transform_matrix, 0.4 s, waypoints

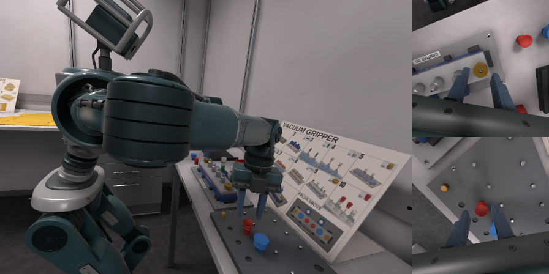R 409 -359 58, 0 0 -100, 93 -37 0, 37. L 418 25 79, 0 1 -100, 52 85 1, 37. Base. Camera 149 -727 345, 31 92 -24, 95 -29 10
right matrix: 0.370 0.929 -0.002 0.409 0.929 -0.370 0.004 -0.359 0.003 -0.003 -1.000 0.058; gripper: 0.037
left matrix: -0.852 0.524 -0.002 0.418 0.524 0.852 0.010 0.025 0.007 0.008 -1.000 0.079; gripper: 0.037
base: 0.000 0.000 0.000

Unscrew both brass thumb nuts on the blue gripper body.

right matrix: 0.948 0.318 0.000 0.411 0.318 -0.948 -0.003 -0.314 -0.001 0.003 -1.000 0.080
